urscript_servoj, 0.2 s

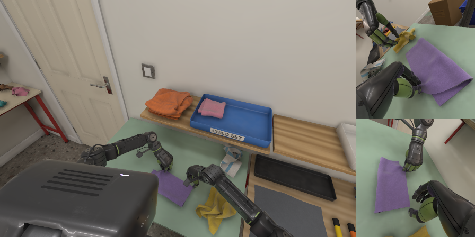R joints 51 34 -67 104 53 -64 21, 457 -43 103, -11 1 -99, 71 70 -7, 25, tips 15 27 124, 21 67 125, 4 67 125, -13 67 122, -27 69 110. L joints 60 28 -76 57 106 -70 -88, 513 141 28, 0 0 -100, 24 97 0, 1, tips 15 -37 126, 21 -53 126, 4 -52 126, -13 -47 121, -27 -49 109. Torso joints 449. Base. Camera 28 -136 923, 69 28 -67, 37 -93 0
servoj([0.8969, 0.5874, -1.1723, 1.8184, 0.9175, -1.1110, 0.3597]) # right
rq_move(189) # right
set_thumb([0.015, 0.027, 0.124]) # right
set_index([0.021, 0.067, 0.125]) # right
set_middle([0.004, 0.067, 0.125]) # right
set_ring([-0.013, 0.067, 0.122]) # right
set_little([-0.027, 0.069, 0.110]) # right
servoj([1.0481, 0.4956, -1.3204, 0.9896, 1.8585, -1.2224, -1.5378]) # left
rq_move(253) # left
set_thumb([0.015, -0.037, 0.126]) # left
set_index([0.021, -0.053, 0.126]) # left
set_middle([0.004, -0.052, 0.126]) # left
set_ring([-0.013, -0.047, 0.121]) # left
set_little([-0.027, -0.049, 0.109]) # left
set_torso([0.449])
set_base([0.000, 0.000, 0.0000])

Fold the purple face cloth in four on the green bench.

servoj([0.8966, 0.5875, -1.1722, 1.8172, 0.9181, -1.1103, 0.3587]) # right
set_thumb([0.015, 0.026, 0.124]) # right
set_middle([0.004, 0.067, 0.126]) # right
servoj([1.0513, 0.5182, -1.3175, 1.0302, 1.8557, -1.2211, -1.5072]) # left
rq_move(255) # left
set_thumb([0.018, -0.063, 0.115]) # left
set_index([0.020, -0.039, 0.120]) # left
set_middle([0.005, -0.046, 0.123]) # left
set_base([0.000, 0.000, -0.0001])
